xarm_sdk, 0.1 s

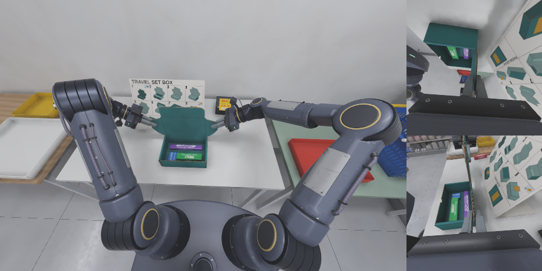R 509 0 174, -1 82 -57, 100 1 0, 6. L 490 299 174, 9 -81 -57, 99 11 0, 6. Base. Camera 47 8 710, 59 6 -80, 10 -99 0
right.set_servo_cartesian([509.2, 0.2, 173.8, 179.9, -55.0, 90.6])
right.set_gripper_position(48)
left.set_servo_cartesian([490.1, 298.7, 173.6, -179.7, 55.0, 96.8])
left.set_gripper_position(49)
base.move(0.0, 0.0, 0.0)

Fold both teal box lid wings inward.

right.set_servo_cartesian([503.9, 0.3, 174.1, 180.0, -54.9, 83.1])
right.set_gripper_position(64)
left.set_servo_cartesian([484.9, 298.5, 173.7, -179.6, 55.0, 104.4])
left.set_gripper_position(63)
